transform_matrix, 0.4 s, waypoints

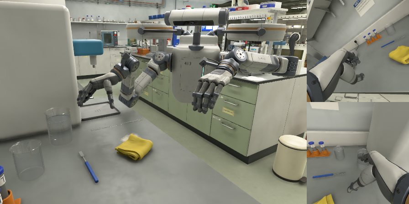R 535 -318 151, 58 8 -81, 33 -93 15, 96, tips 15 -12 123, 21 105 124, 4 106 126, -13 106 121, -27 101 104. L 567 63 184, 36 -18 -91, -81 42 -40, 36, tips 15 -21 124, 21 -72 125, 4 -73 125, -12 -73 122, -28 -75 110. Camera 1181 73 402, -92 -24 -32, -26 97 1
right matrix: 0.742 0.333 0.582 0.535 0.358 -0.931 0.076 -0.318 0.567 0.152 -0.810 0.151; gripper: 0.096; thumb: 0.015 -0.012 0.123; index: 0.021 0.105 0.124; middle: 0.004 0.106 0.126; ring: -0.013 0.106 0.121; little: -0.027 0.101 0.104
left matrix: -0.460 -0.810 0.362 0.567 -0.888 0.424 -0.179 0.063 -0.008 -0.404 -0.915 0.184; gripper: 0.036; thumb: 0.015 -0.021 0.124; index: 0.021 -0.072 0.125; middle: 0.004 -0.073 0.125; ring: -0.012 -0.073 0.122; little: -0.028 -0.075 0.110

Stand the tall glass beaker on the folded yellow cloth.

right matrix: 0.715 -0.166 0.680 0.529 -0.019 -0.976 -0.218 -0.346 0.699 0.143 -0.700 0.155; index: 0.021 0.105 0.125; middle: 0.004 0.106 0.125; ring: -0.013 0.106 0.122; little: -0.028 0.104 0.103
left matrix: -0.460 -0.810 0.363 0.568 -0.888 0.424 -0.180 0.063 -0.008 -0.405 -0.914 0.185; middle: 0.004 -0.072 0.125; little: -0.028 -0.074 0.110
